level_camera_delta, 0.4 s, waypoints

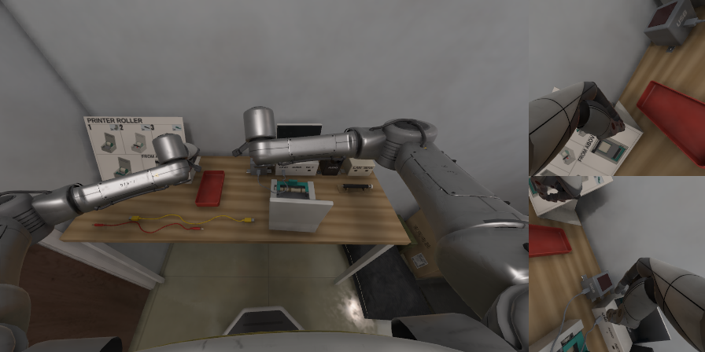R -9 448 513, 31 94 15, -42 0 91, 19, tips 14 26 134, 16 76 135, 7 47 80, -11 44 71. L -307 530 521, -37 93 8, -21 0 -98, 0, tips 18 -46 134, 18 -55 136, 7 -48 68, -11 -47 60. Base. Head -3 48. Camera 1520, 0 75 66, 100 0 0

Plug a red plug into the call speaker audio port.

R499500500500500500501t500501500i500499500m500500499r500500499 L499501500500500500500t503473487i506528486m500501500r500500500 B415571511
